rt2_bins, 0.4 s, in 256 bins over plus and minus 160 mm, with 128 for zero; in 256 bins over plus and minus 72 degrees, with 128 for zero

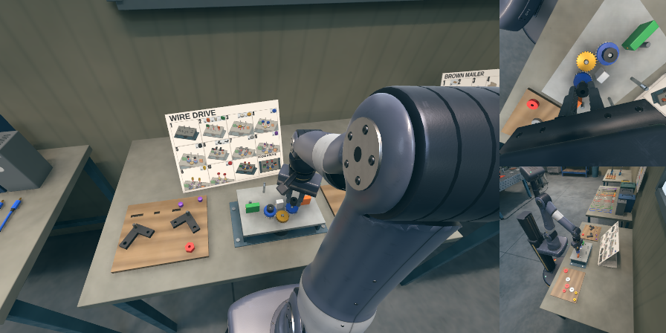R 374 -60 131, 0 0 -100, 56 83 0, 22. Base. Head -10 46. Camera 20 140 677, 69 -12 -72, -17 -99 0

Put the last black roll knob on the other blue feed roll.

0 128 128 127 128 128 128 255 128 128 128 128 128
